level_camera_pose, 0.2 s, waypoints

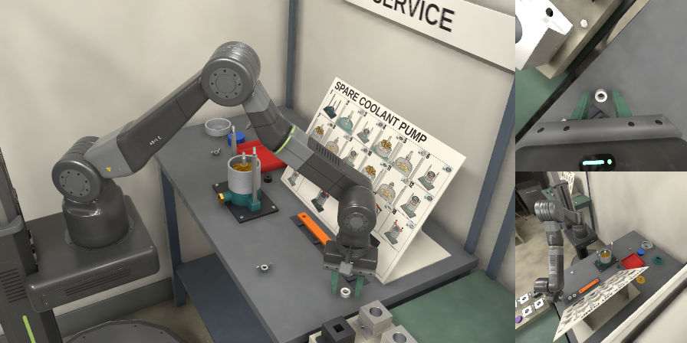R 199 859 817, 0 100 0, -97 0 23, 40. Base. Camera 873, 0 55 83, 100 0 0
R550715454500600500403500523040 B500500500

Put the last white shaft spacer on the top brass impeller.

R550715454500600500403500523004
